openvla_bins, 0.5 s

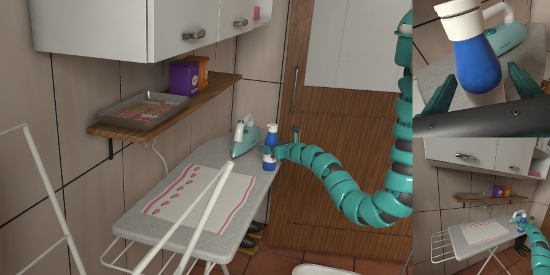R 250 36 1630, -51 -12 85, 86 -15 49, 80. Camera 1567, 4 -94 -35

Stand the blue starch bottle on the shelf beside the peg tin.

125 126 133 128 128 128 93
